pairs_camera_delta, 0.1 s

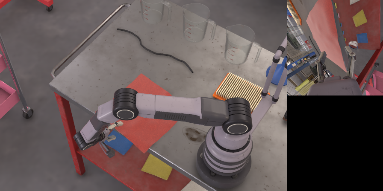R -107 138 1872, 53 -10 84, -44 82 37, 56. Camera 1656, -1 -57 -82

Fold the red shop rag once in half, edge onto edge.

position x=+4 y=+0 z=+8 grip=-4
